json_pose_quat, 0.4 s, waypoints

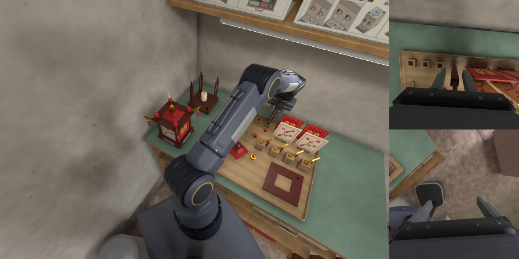R 343 -464 417, 0 0 -100, 0 -100 0, 110. L 659 378 126, 15 9 -98, 51 -86 0, 40. Base. Head 62 55. Camera 7 64 794, 27 51 -82, 88 -47 0
{"right": {"position": [0.343, -0.464, 0.417], "rotation": [0.000, -1.000, 0.000, 0.001], "gripper": 0.110}, "left": {"position": [0.659, 0.378, 0.126], "rotation": [0.025, -0.962, -0.260, -0.084], "gripper": 0.040}, "base": [0.000, 0.000, 0.000], "head": [1.081, 0.959]}

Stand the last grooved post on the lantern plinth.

{"left": {"position": [0.661, 0.379, 0.123], "rotation": [0.025, -0.961, -0.260, -0.085], "gripper": 0.000}}
